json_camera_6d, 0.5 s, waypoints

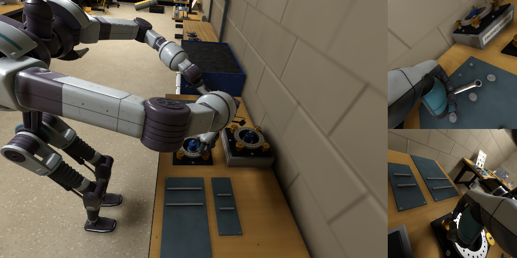R 58 109 927, -9 75 66, -78 36 -51, 0, tips 24 43 134, 28 70 136, 9 56 79. L 78 -123 1232, -9 74 66, -97 -21 11, 0, tips 24 -42 134, 27 -68 135, 9 -56 81. Base. Camera 1554, 8 -74 -66
{"right": {"position": [0.058, 0.109, 0.927], "rotation": [0.616, 0.560, -0.554, -0.783, 0.359, -0.508], "gripper": 0.000, "thumb": [0.024, 0.043, 0.134], "index": [0.028, 0.070, 0.136], "middle": [0.009, 0.056, 0.079]}, "left": {"position": [0.078, -0.123, 1.232], "rotation": [-0.217, 0.636, -0.741, -0.972, -0.207, 0.107], "gripper": 0.000, "thumb": [0.024, -0.042, 0.134], "index": [0.027, -0.068, 0.135], "middle": [0.009, -0.056, 0.081]}, "base": [0.000, 0.000, 0.000]}

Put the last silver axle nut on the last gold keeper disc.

{"right": {"position": [0.058, 0.109, 0.927], "rotation": [0.616, 0.560, -0.554, -0.783, 0.359, -0.508], "gripper": 0.000, "thumb": [0.026, 0.052, 0.129], "index": [0.029, 0.061, 0.131], "middle": [0.009, 0.056, 0.079]}, "left": {"position": [0.063, -0.130, 1.211], "rotation": [-0.183, 0.642, -0.745, -0.979, -0.184, 0.081], "gripper": 0.000, "thumb": [0.025, -0.052, 0.129], "index": [0.029, -0.060, 0.131], "middle": [0.009, -0.055, 0.080]}, "base": [0.000, 0.000, 0.000]}
